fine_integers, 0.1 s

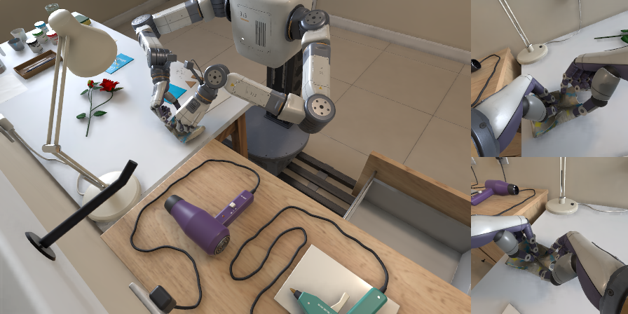R 581 2 776, -6 61 -79, 99 11 1, 26, tips 15 19 125, 15 75 126, 7 43 75, -10 40 66, -22 39 60. L 588 48 774, 7 -36 -93, -100 -3 -6, 0, tips 14 -33 125, 24 -47 125, 7 -48 126, -10 -43 56, -22 -42 51. Base. Camera 955 670 1445, -43 -45 -78, -65 76 -8
58104,161,77639,-17249,-19304,-6029,2560,1507,1852,12487,1525,7486,12565,653,4337,7456,-983,3987,6599,-2167,3932,5976,58791,4830,77409,20705,-20292,4489,0,1414,-3332,12528,2352,-4716,12465,694,-4829,12592,-967,-4267,5600,-2175,-4181,5099,0,0,0

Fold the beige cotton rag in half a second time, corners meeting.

58214,356,76738,-17250,-19316,-6032,2580,1564,1886,12486,1526,7493,12563,650,4330,7457,-988,4001,6590,-2144,3920,6000,58784,4816,77422,20720,-20338,4592,0,1635,-5000,12010,2186,-4241,12271,564,-4244,12206,-1018,-4225,5612,-2112,-4097,5162,0,1,0
